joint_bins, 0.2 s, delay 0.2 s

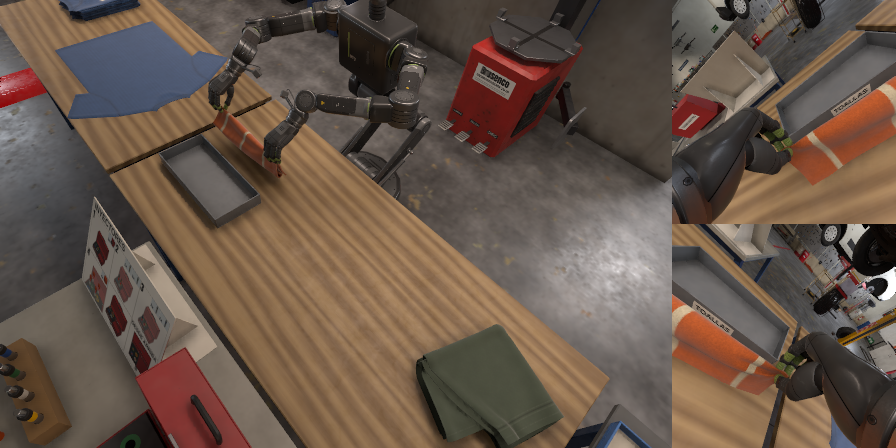R joints 83 34 -68 90 43 -76 48, 645 -158 145, 15 -5 -99, 99 6 15, 5, tips 16 39 123, 21 59 125, 4 58 125, -12 54 122, -28 56 109. L joints 105 39 -100 92 57 -60 64, 638 171 145, 15 0 -99, -99 1 -15, 1, tips 16 -43 122, 21 -59 125, 4 -58 124, -12 -53 122, -28 -56 109. Torso joints 230. Base. Camera 1146 1012 1095, -42 -42 -81, -76 65 6

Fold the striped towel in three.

132 124 130 119 131 128 123 1 128 128 128 128 128 128 128 128 128 128 128 128 128 128 128 130 125 130 121 132 127 121 0 128 128 128 128 128 128 128 128 128 128 128 128 128 128 128 128 128 128 128
